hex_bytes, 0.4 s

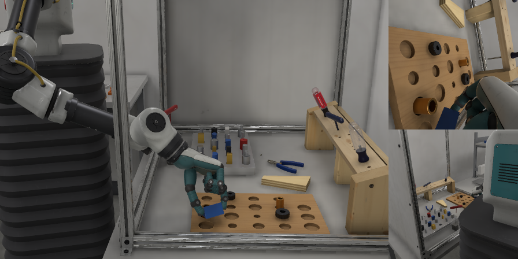R 36 478 890, 23 86 -46, 89 0 45, 26, tips 15 18 124, 15 74 125, 6 44 63, -10 42 57, -22 41 52. Base. Camera 1315, 0 32 95, 100 1 0

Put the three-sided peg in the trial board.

7E67FD7B5800800800E168008008008008008008008008008058167F77F98157EC800800800
